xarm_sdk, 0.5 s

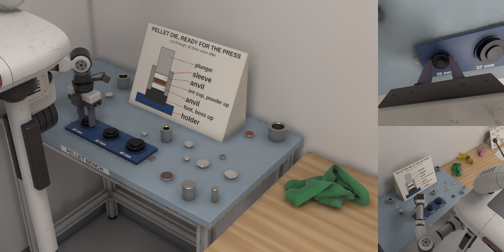R 552 163 31, 0 2 -100, 0 -100 -2, 38. Base. Camera -449 -1058 992, 66 52 -54, 62 -79 0
arm.set_servo_cartesian([551.6, 162.6, 31.5, -179.1, 0.0, 0.2])
arm.set_gripper_position(292)
base.move(0.0, 0.0, 0.0)

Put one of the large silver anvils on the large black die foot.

arm.set_servo_cartesian([551.4, 161.0, 35.6, -179.1, 0.1, 0.2])
arm.set_gripper_position(408)
